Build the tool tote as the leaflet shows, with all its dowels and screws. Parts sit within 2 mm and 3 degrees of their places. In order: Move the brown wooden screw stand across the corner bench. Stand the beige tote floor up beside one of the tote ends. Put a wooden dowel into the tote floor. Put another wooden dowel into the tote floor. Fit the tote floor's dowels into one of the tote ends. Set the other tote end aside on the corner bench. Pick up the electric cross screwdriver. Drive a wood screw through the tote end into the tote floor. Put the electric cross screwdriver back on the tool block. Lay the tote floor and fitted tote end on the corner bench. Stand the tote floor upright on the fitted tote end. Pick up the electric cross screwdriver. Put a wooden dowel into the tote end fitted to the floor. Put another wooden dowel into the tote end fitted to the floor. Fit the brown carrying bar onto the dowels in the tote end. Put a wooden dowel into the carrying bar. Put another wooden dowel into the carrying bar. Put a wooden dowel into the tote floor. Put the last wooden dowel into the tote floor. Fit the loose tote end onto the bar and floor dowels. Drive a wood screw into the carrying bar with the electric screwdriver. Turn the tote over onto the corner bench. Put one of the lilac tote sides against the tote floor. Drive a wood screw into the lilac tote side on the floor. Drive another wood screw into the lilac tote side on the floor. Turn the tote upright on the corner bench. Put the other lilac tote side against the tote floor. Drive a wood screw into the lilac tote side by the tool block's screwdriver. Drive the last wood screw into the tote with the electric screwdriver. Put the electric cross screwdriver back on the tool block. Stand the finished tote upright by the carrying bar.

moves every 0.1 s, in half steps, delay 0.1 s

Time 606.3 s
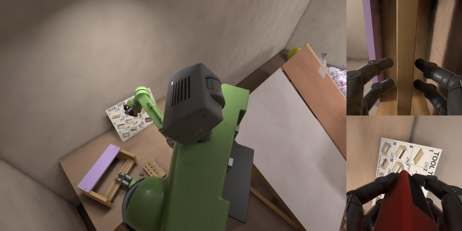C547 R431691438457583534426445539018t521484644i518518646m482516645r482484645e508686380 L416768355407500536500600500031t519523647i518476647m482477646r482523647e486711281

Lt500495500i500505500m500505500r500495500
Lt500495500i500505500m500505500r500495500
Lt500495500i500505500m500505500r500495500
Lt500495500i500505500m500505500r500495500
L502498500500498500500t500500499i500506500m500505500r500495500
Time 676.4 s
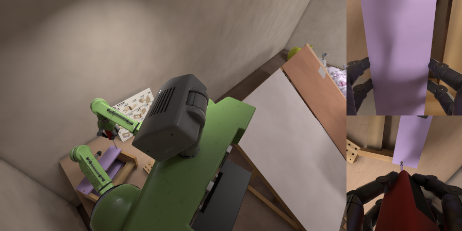C547 R406703396496600505401496514017t523485644i518518646m482514645r482483646e479663369 L387743352500600502591501459078t519540647i518446648m482447647r482541647e442697299

hold
hold
hold
R502500498 L502504498
R500504498 L502506496
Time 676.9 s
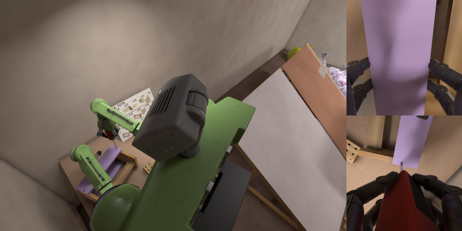C547 R406703396496600505401496514017t523485644i518518646m482514645r482483646e479663369 L387743352500600502591501459078t519540647i518446648m482447647r482541647e442697299

R500506500 L502508496
R500504500
R502504500
R502502498 L500508498
R502502498
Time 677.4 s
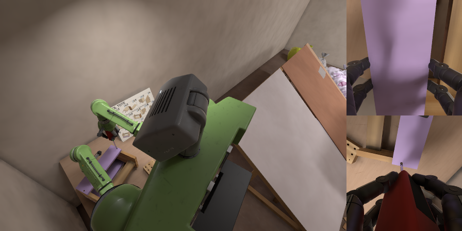C547 R406704397496600505401496514017t523485644i518518646m482514645r482483646e479664369 L387743352500600502591501459078t519540647i518446648m482447647r482541646e442697299

hold
R502504498500498500500
hold
R502506500500500500500
hold
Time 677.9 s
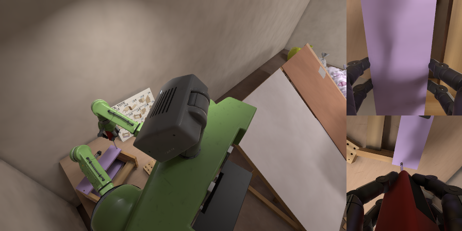C547 R406704396496600505401495513017t523485644i518518646m482514645r482483645e479664369 L387743352500600502591501459078t519540647i518446648m482447647r482541646e442697299

R502508500
R500510498
hold
R502512498
hold
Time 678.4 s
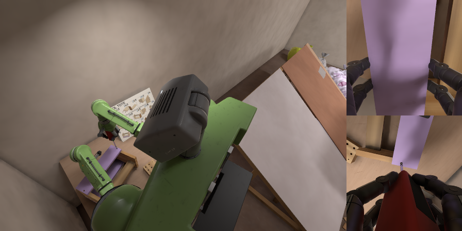C547 R406704396495600505401495514017t523485644i518518646m482514645r482483645e479664369 L387743352500600502591501459078t519540647i518446648m482447647r482541646e442697299

R502514498
hold
hold
hold
hold
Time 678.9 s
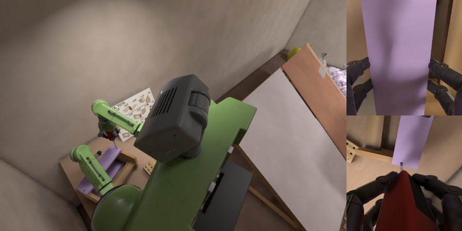C547 R407705396495600506401495513017t523485644i518518646m482514645r482483645e479664369 L387743352500600502591501459078t519540647i518446648m482447647r482541646e442697299

hold
hold
hold
hold
hold
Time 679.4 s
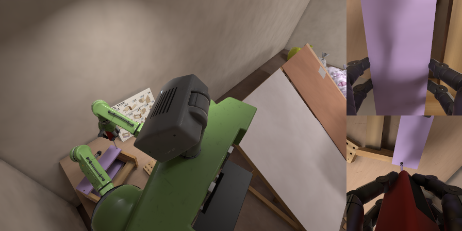C547 R407705396495600506401495513017t523485644i518518646m482514645r482483645e479665369 L387743352500600502591501459078t519540647i518446648m482447647r482541646e442697299

hold
hold
hold
hold
hold
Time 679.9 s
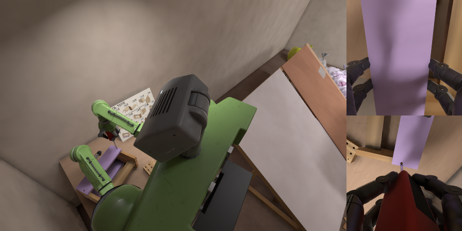C547 R407705396495600506401495513017t523485644i518518646m482514645r482483645e479665369 L387743352500600502591501459078t519540647i518446648m482447647r482541646e442697299

hold
hold
hold
hold
hold
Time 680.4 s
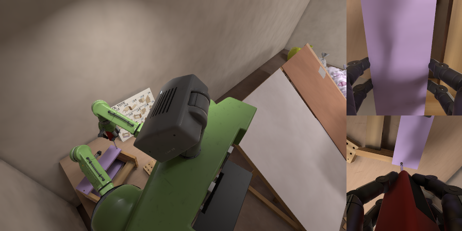C547 R407705396495600506401495513017t523485644i518518646m482514645r482483645e479665369 L387743352500600502591501459078t519540647i518446648m482447647r482541646e442697299

hold
hold
hold
hold
hold
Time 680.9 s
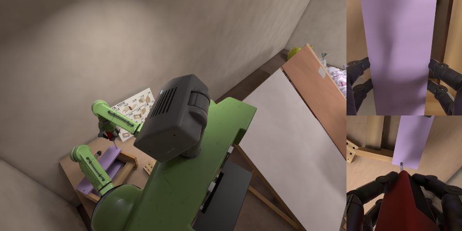C547 R407705396495600506401495513017t523485644i518518646m482514645r482483645e479665369 L387743352500600502591501459078t519540647i518446648m482447647r482541646e442697299

hold
hold
hold
hold
hold
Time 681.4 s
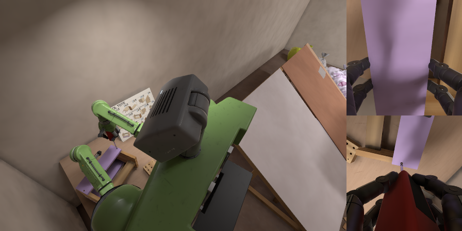C547 R407705396495600506401495513017t523485644i518518646m482514645r482483645e479665369 L387743352500600502591501459078t519540647i518446648m482447647r482541646e442697299

hold
hold
hold
hold
hold
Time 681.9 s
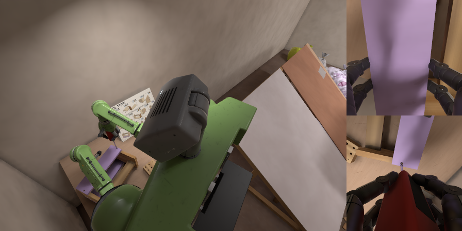C547 R407705396495600506401495513017t523485644i518518646m482514645r482483645e479665369 L387743352500600502591501459078t519540647i518446648m482447647r482541646e442697299

hold
hold
hold
hold
hold
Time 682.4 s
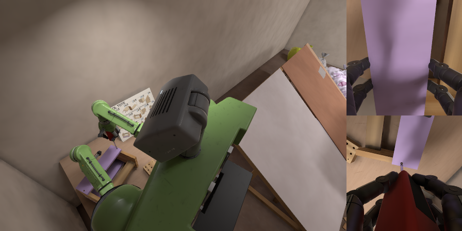C547 R407705396496600506401495513017t523485644i518518646m482514645r482483645e479665369 L387743352500600502591501459078t519540647i518446648m482447647r482541646e442697299

hold
hold
hold
Rt495532479
hold
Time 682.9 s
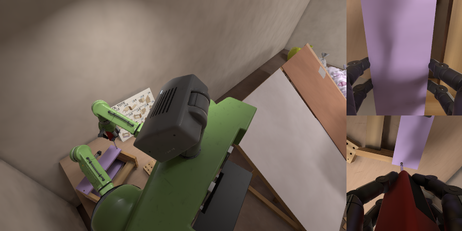C547 R407705396496600506401495513017t523485644i518518646m482514645r482483645e479665369 L387743352500600502591501459078t519540647i518446648m482447647r482541646e442697299

hold
hold
hold
hold
hold
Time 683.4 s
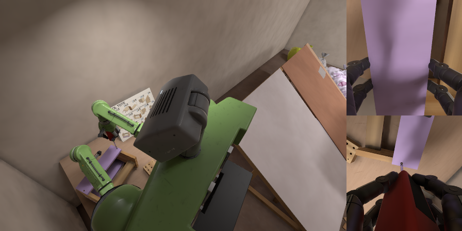C547 R407705396496600506401495513017t523485644i518518646m482514645r482483645e479665369 L387743352500600502591501459078t519540647i518446648m482447647r482541646e442697299

hold
hold
hold
R500510498
R502512496 L500508498t499472494i501543494m501551490r501452483
